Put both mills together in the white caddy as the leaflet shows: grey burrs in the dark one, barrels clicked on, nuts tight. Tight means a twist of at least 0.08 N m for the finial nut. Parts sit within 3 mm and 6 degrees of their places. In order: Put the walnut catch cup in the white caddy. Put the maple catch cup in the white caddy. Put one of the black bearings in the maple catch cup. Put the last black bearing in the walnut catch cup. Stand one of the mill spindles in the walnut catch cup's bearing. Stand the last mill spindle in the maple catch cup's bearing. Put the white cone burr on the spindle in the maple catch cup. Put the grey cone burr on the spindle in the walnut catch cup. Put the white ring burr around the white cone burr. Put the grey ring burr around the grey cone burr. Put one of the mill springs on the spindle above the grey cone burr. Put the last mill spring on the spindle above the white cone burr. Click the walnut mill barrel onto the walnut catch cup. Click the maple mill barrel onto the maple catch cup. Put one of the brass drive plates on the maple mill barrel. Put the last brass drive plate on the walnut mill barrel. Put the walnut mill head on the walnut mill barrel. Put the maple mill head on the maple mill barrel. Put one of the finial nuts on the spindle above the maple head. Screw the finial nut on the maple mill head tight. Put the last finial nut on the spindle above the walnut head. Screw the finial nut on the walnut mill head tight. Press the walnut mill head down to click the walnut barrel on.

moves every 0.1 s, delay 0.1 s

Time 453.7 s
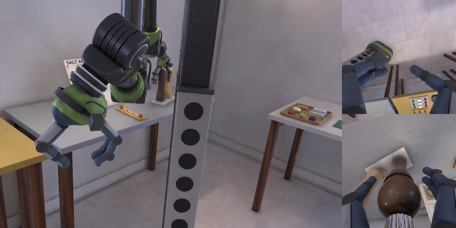C520 R494609705500600500428500430100t500441645i512558647m488558647e477542607 L462569371500600500413500451041t500530629i512471631m488471631e473553456

R501512497
R501515497
R501518497
hold
R500518496
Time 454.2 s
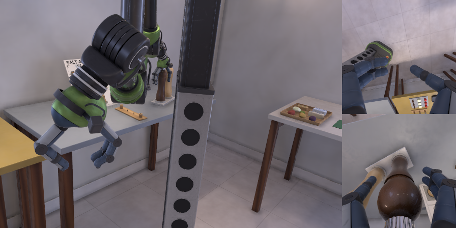C520 R494610705501600502429502430100t500441645i512558647m488558647e477542607 L462570370500600501413500451041t500530629i512471631m488471631e473553456

hold
hold
hold
R500520497498503501500
R500522497498506501500
R501524497498512500500
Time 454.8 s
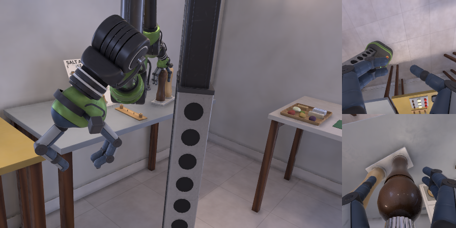C520 R494610705500600502428502430100t500441645i512558647m488558647e477542607 L462570370500600501413500451041t500530629i512471631m488471631e473553456

R500525496498517500500
R500525495498521500500
R500526495498523501500
R500526495497524501500
R500526495497524501500
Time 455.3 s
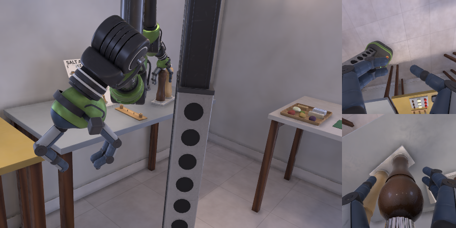C520 R495610705501600503415502448100t500441645i512558647m488558647e476540611 L462570370500600501413500451041t500530629i512471631m488471631e473553456

R499525495497524501500
R499525495498523501500
R499525495498519500500
R500525494498514500500
R500525494497511500500
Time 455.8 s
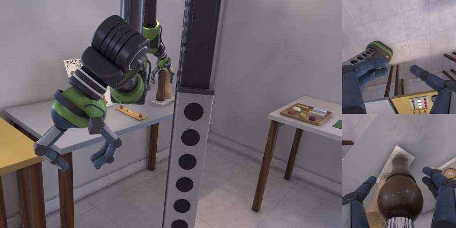C520 R495610705500600503403501477100t500441645i512558647m488558647e475536617 L462570370500600501413500451041t500530629i512471631m488471631e473553456

R500503504500498500500
hold
hold
hold
hold
